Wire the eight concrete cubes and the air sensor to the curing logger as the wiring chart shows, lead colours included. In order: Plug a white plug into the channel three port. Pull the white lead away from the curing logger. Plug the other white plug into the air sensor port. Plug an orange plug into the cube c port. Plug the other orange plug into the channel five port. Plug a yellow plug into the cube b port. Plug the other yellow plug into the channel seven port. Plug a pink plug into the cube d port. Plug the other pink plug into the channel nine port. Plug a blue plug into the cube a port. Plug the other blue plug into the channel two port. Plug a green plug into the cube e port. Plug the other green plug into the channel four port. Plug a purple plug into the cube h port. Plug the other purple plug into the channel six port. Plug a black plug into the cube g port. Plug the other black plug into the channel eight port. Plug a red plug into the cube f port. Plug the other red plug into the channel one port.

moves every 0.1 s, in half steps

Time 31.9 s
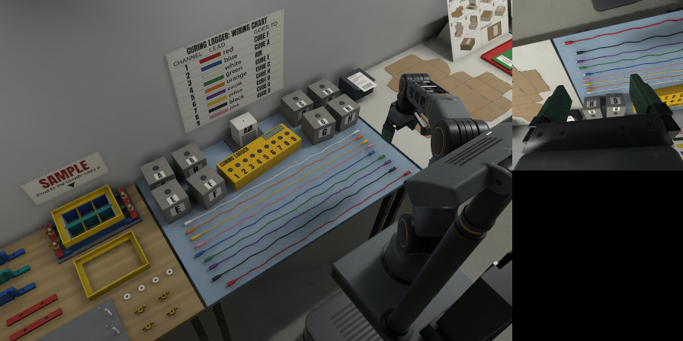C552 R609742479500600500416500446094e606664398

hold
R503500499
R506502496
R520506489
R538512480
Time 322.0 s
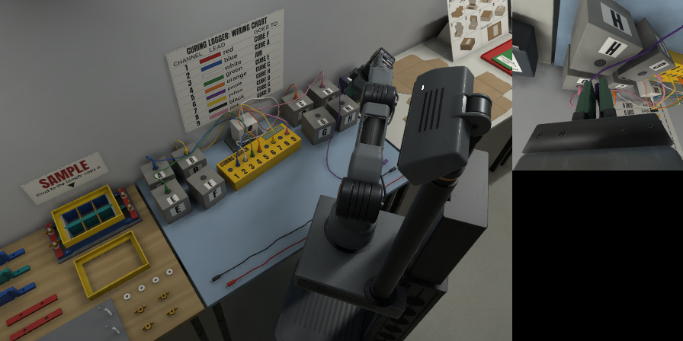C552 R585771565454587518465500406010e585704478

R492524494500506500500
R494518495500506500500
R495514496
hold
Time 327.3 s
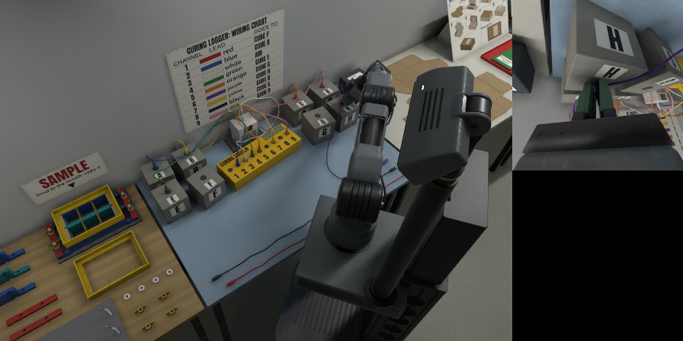C552 R583782563454586520461500408010e585705478

hold
hold
R500500500
hold
hold
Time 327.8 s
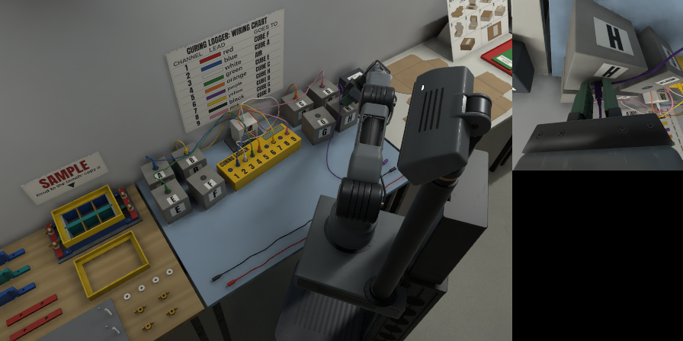C552 R583781563453586520461500408019e584705478

R503500499
hold
hold
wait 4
R501496498
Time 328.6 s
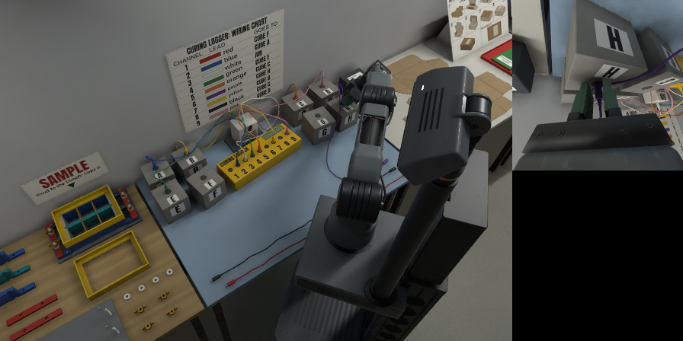C552 R583781563453586520461500408019e585705478

R505486498
R511476496
R521468492
R531462486
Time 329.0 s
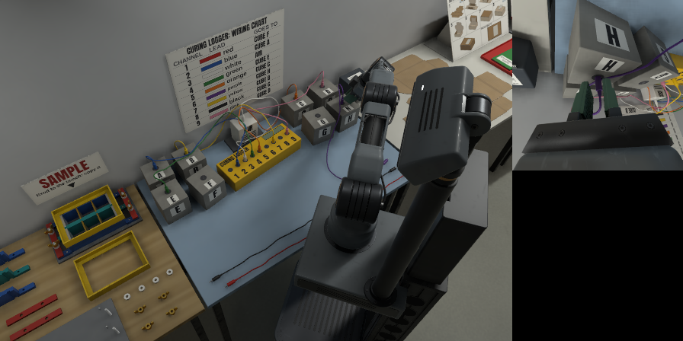C552 R587776562453586520461500408019e586703477

R543462478498500499500
R552468473494500495500
R549480470490500489500
R539488467485500484500
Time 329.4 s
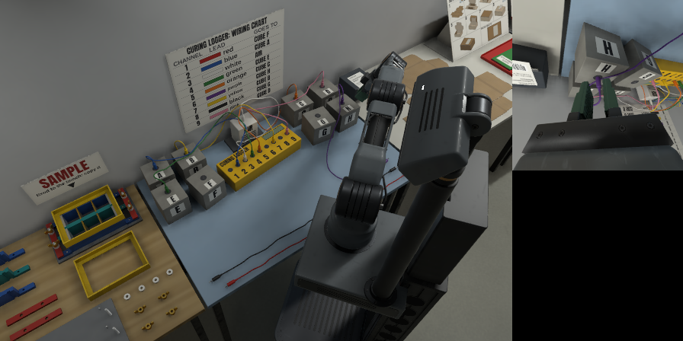C552 R597770556458589515460497408019e589698474

R528498467479500479500
R521504468474502475500
R517506468475502473500
R516506465476500471500
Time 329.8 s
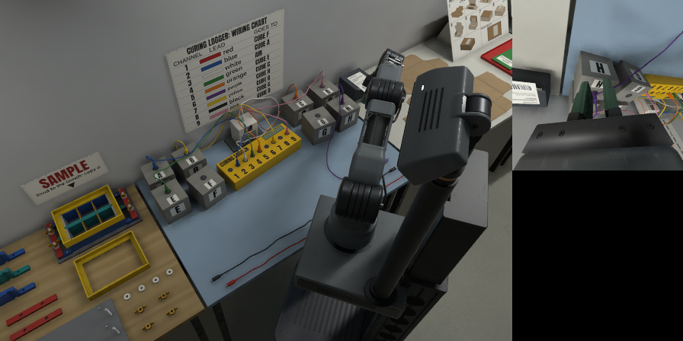C552 R601771549475597500458489410019e587696473

R518506464476500471500
R518506466477500469500
R517504468477498468500
R517504468477498468500
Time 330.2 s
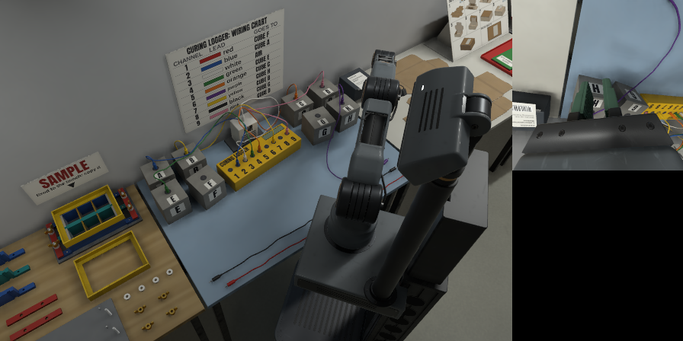C552 R605772542497598483456483412019e584695474

R518502466479498468500
R519502467482496467500
R519500467482494467500
R519502469483494466500
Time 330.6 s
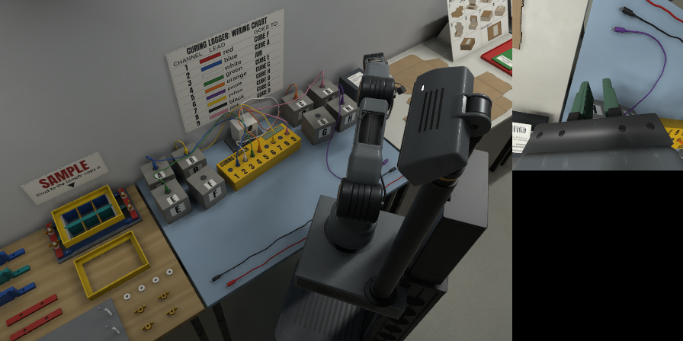C552 R609772535520593470454482413019e581693474

R519502469485492467500
R519500469486490467500
R519498469487490466500
R520498472489488466500
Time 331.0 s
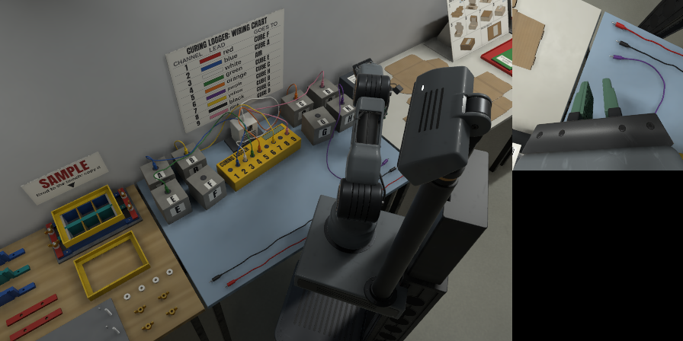C552 R613772528544582463456484412019e577691473

R517500473491486467500
R517500473490484469500
R516500474492482470500
R516502474494480471500
